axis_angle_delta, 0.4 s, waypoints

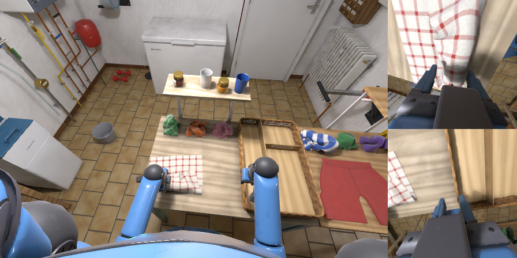R 376 -205 172, 14 0 -99, -1 -100 0, 34. L 372 185 61, 19 0 -98, -98 0 -19, 74. Base. Head 6 54. Camera 103 7 918, 58 6 -81, 10 -99 0

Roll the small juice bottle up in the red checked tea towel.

right rotation: 0.23 0.67 0.70 0.7
left position: -0.3 0.1 -0.9; rotation: 0.00 -1.00 0.00 14.1
base: 0.0 0.0 0.0
